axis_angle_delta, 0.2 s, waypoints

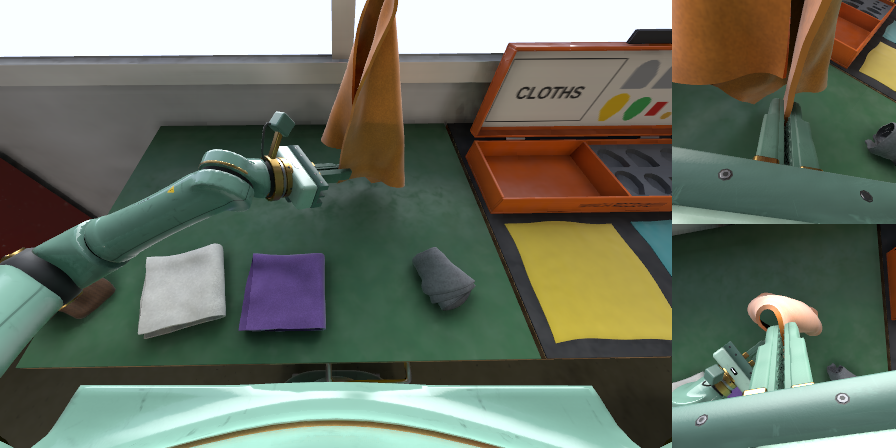R 536 -61 1210, 40 0 -92, 9 -100 4, 4. L 502 -12 944, 47 -80 -37, -86 -51 0, 3. Base. Head 0 57. Camera 170 0 1279, 54 0 -84, 0 -100 0

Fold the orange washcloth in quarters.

right position: 0.0 0.0 0.0; gripper: 0.6
left position: 0.1 0.0 0.0; rotation: 0.03 -0.89 -0.45 0.2; gripper: 0.0
base: 0.0 0.0 0.0
head: 0.2 -0.1
